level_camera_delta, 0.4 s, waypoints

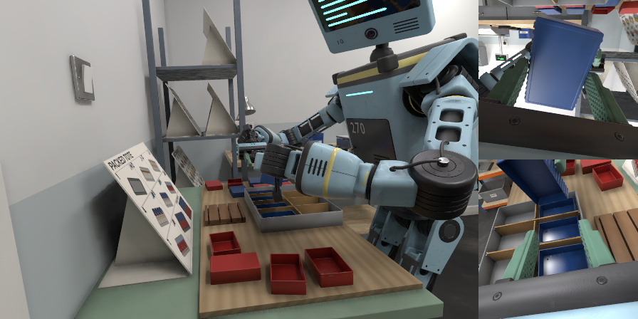R 59 178 979, 14 36 -92, -99 0 -15, 49. L 98 167 843, 8 25 96, -97 -20 13, 69. Base. Camera 344, -1 16 99, 100 5 0

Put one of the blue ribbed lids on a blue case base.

R483520534531499505508 L503509492479519516492 B500500500
